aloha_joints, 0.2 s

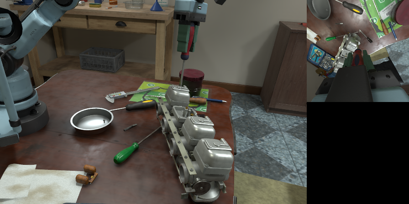R joints 23 48 71 -8 95 -133, 453 -228 247, -13 -10 -99, 93 33 -16, 31. Camera 26 -741 424, 47 74 -48, 85 -52 3
[0.406, 0.845, 1.238, -0.147, 1.650, -2.325, 0.33]

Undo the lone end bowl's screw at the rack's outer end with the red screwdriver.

[0.403, 0.889, 1.174, -0.156, 1.652, -2.287, 0.23]
